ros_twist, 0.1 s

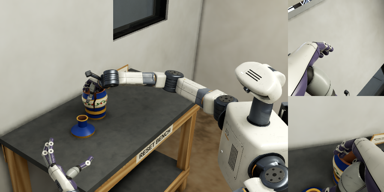R 655 -589 1048, 47 -11 -88, 10 -98 17, 78, tips 15 0 125, 24 93 125, 6 93 125, -10 41 66, -22 39 60. L 703 32 1192, -38 -84 38, -89 21 -41, 96, tips 16 22 117, 21 -116 118, 4 -117 119, -13 -117 116, -28 -114 95. Base. Camera 631 906 1879, -16 -86 -49, -99 15 4

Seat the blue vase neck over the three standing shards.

right_twist: {linear: {x: -0.026, y: 0.093, z: -0.130}, angular: {x: 0.34, y: -0.27, z: -0.45}}
right_gripper: {position: 0.078}
right_thumb: {thumb_x: 0.000, thumb_y: 0.000, thumb_z: 0.000}
right_index: {index_x: 0.000, index_y: 0.000, index_z: 0.000}
right_middle: {middle_x: 0.000, middle_y: 0.000, middle_z: 0.000}
right_ring: {ring_x: 0.000, ring_y: 0.000, ring_z: 0.000}
right_little: {little_x: 0.000, little_y: 0.000, little_z: 0.000}
left_twist: {linear: {x: 0.000, y: 0.000, z: 0.000}, angular: {x: 0.00, y: 0.00, z: 0.00}}
left_gripper: {position: 0.096}
left_thumb: {thumb_x: 0.000, thumb_y: 0.000, thumb_z: 0.000}
left_index: {index_x: 0.000, index_y: 0.000, index_z: 0.000}
left_middle: {middle_x: 0.000, middle_y: 0.000, middle_z: 0.000}
left_ring: {ring_x: 0.000, ring_y: 0.000, ring_z: 0.000}
left_little: {little_x: 0.000, little_y: 0.000, little_z: 0.000}
cmd_vel: {linear: {x: 0.000, y: 0.000}, angular: {z: 0.00}}
